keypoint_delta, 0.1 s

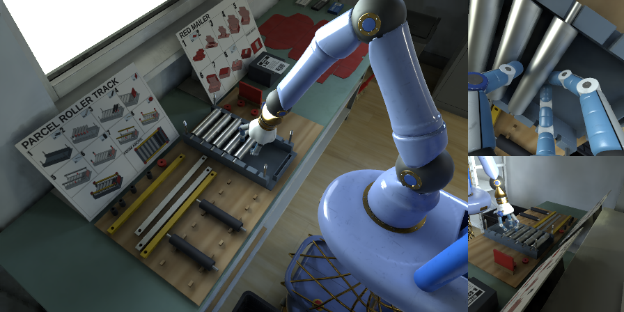R 65 845 693, -23 96 18, 79 29 -54, 28, tips 0 -42 147, 11 6 146, -10 6 147. Base. Camera 900, 0 79 61, 100 0 0

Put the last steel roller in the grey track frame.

R500500500504502498497499502t500500500i499500500m501500500 B500500500
